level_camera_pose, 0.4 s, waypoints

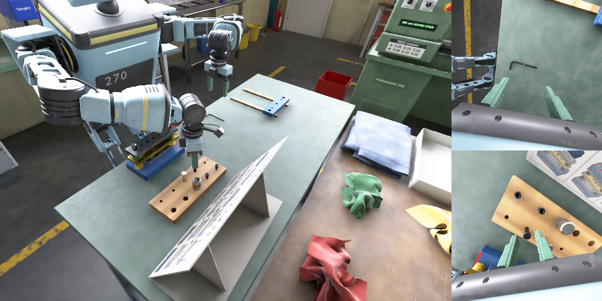R -82 585 596, 0 100 0, 17 0 -98, 32. L -12 509 958, 0 100 0, 82 0 -58, 70. Base. Camera 660, 3 67 74, 100 -4 0
R479646399500600500517500402032 L497627490500600500582500442070 B500500500

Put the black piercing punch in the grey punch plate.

R479649399500600500517500402032
